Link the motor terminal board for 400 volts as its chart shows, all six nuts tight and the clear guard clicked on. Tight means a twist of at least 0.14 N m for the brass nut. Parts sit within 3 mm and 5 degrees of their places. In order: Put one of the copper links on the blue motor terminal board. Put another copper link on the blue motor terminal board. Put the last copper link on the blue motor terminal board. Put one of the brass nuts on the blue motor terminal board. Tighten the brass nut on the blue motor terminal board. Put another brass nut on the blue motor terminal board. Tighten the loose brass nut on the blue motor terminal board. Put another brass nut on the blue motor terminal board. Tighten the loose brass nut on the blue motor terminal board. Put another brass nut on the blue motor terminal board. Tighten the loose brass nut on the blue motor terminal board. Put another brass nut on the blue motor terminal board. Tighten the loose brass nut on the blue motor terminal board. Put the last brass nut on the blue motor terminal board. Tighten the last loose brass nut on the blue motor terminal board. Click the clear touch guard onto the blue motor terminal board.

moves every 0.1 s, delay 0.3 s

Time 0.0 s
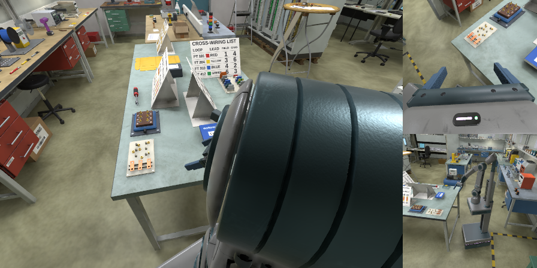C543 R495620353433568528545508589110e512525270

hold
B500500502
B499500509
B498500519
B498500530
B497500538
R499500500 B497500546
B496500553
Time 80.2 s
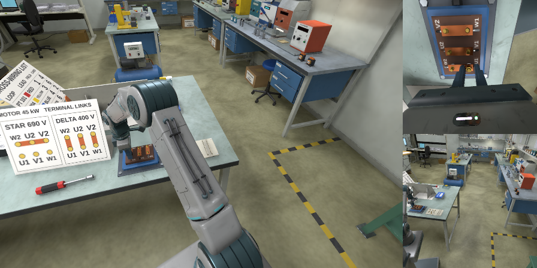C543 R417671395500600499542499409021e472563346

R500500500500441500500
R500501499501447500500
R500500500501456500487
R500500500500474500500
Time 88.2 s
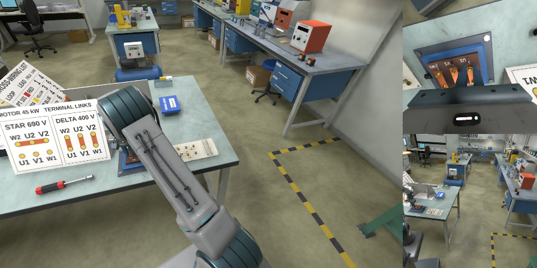C543 R417671396499600500400499498012e459563335

R502501499500562500500
R502501499499562500500
R502501499499560500500
R502501499499551499500
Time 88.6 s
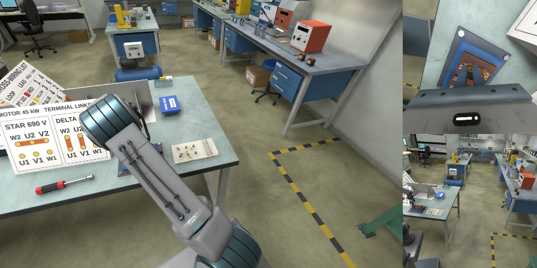C543 R417671396500600500436500577012e452565330

R502501500500541499500
R502501500500532499500
R501501500500526500500
R501501500500520500500
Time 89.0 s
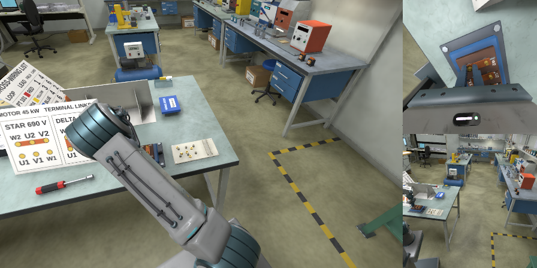C543 R417671396500600500509500600012e447568326

R501501500500515500500
R501501500500510500500
hold
hold
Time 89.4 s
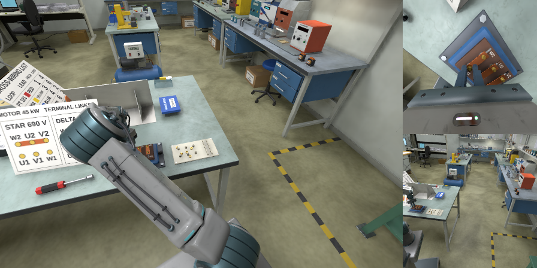C543 R418671396500600500540500592013e444569324

R500501501500506499500
R500501501500511499500
R500501501500514500500
R501501501500514500500
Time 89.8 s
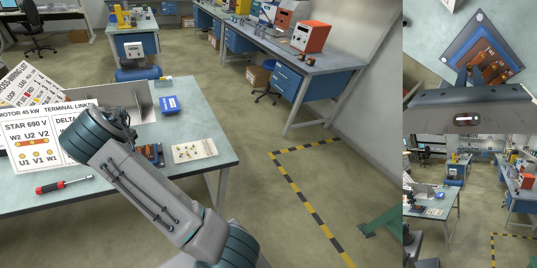C543 R418671396500600500547500588013e444570323

R501501501500514500500
R501500501501513500500
R500500501501513500500
R500500501500513500500
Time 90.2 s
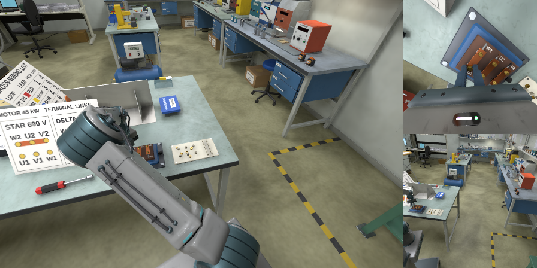C543 R418671396500600499562500579014e443571323

R500500501500513500500
R501500501500513500500
R501500501500513500500
R501500501500512500500
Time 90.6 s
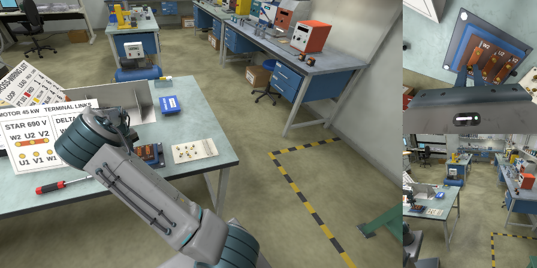C543 R418671396500600499573500568014e442571322

hold
hold
R501500501501501500500
hold
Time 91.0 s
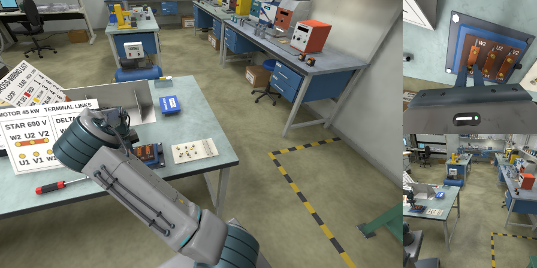C543 R418671396500600499584500555013e441572321

hold
R501500501500500499515
R501500501500500499508
R500500501500496500500
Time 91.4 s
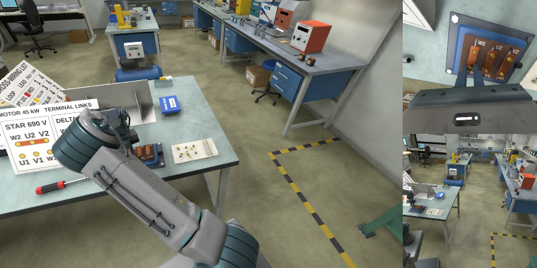C543 R418671396500600500584500554013e441572321

R499499499500475500500
R499499499500453500500
R500499499500442500500
R500500500500440500500
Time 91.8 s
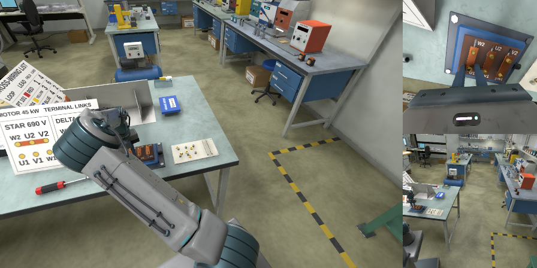C543 R418671396501600500575500566021e442572322

R500500500500440500500
R500500500500442501500
R500499500500452501500
R500500500500465500487
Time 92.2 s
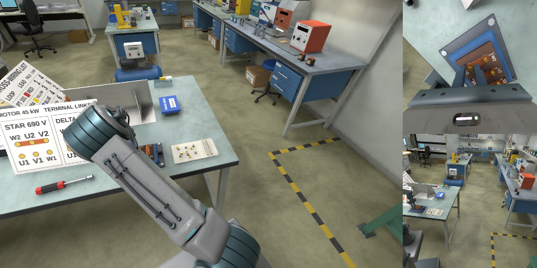C543 R417671396501600500509500600021e446569325

R500500500500481500500
R500500498500493500500e499500498
hold
R501500498499501500500
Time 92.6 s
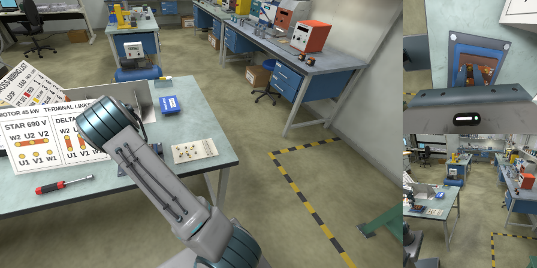C543 R417671396500600500448500585014e451566329

R501500498499506500500
R501500498499511500500
R501500499500513499500
R501500499500513499500
